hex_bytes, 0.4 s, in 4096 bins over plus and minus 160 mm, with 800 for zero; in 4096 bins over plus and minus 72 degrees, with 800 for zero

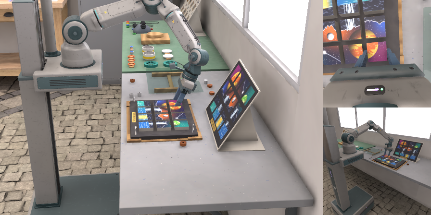R 66 787 1792, -41 91 -3, -8 0 100, 55. Base. Camera 822, 0 41 91, 100 0 0

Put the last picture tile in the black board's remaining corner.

8008008008008008005CF800800800
